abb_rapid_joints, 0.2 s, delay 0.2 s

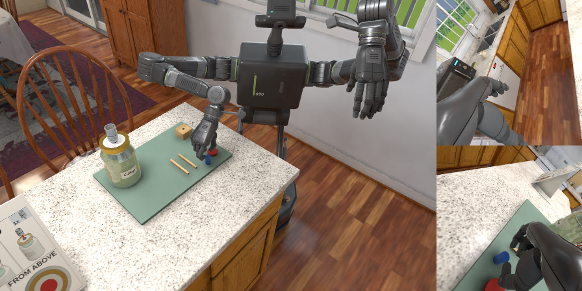R joints 125 51 -108 124 -110 89 -82, 470 -222 53, 0 0 -100, 90 -44 0, 17, tips 17 25 107, 17 69 108, 6 44 74, -10 40 66, -21 39 60. L joints 134 27 -72 64 -98 105 -145, 543 189 377, 0 0 -100, -100 0 0, 96, tips 15 12 123, 21 -106 124, 4 -106 125, -13 -107 122, -28 -104 102. Torso joints 208. Base. Camera 1244 -86 832, -73 -9 -68, -12 99 0
T_ROB_R: MoveAbsJ [125.3,50.9,-108.0,124.2,-110.0,88.6,-82.0], vmax, fine, tool0;
T_ROB_R: g_MoveTo 16.7;
T_ROB_R: Set_thumb [16.7,24.8,106.7];
T_ROB_R: Set_index [17.0,69.2,107.5];
T_ROB_R: Set_middle [6.2,43.7,74.3];
T_ROB_R: Set_ring [-9.8,40.3,66.2];
T_ROB_R: Set_little [-21.4,39.1,59.6];
T_ROB_L: MoveAbsJ [134.0,27.4,-72.5,63.9,-98.1,105.5,-144.7], vmax, fine, tool0;
T_ROB_L: g_MoveTo 96.0;
T_ROB_L: Set_thumb [15.1,12.0,123.1];
T_ROB_L: Set_index [21.1,-105.6,124.2];
T_ROB_L: Set_middle [4.0,-106.2,125.3];
T_ROB_L: Set_ring [-12.5,-106.9,121.5];
T_ROB_L: Set_little [-28.1,-104.4,102.2];
Set_torso [208.0];
Set_base [0.0,0.0,0.0];

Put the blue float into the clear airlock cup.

T_ROB_R: MoveAbsJ [123.8,50.9,-108.7,124.8,-111.9,87.8,-80.7], vmax, fine, tool0;
T_ROB_R: g_MoveTo 7.9;
T_ROB_R: Set_thumb [17.6,29.4,105.8];
T_ROB_R: Set_index [17.8,60.7,107.6];
T_ROB_R: Set_middle [6.1,43.8,74.4];
T_ROB_R: Set_ring [-9.8,40.4,66.3];
T_ROB_R: Set_little [-21.0,38.9,60.2];
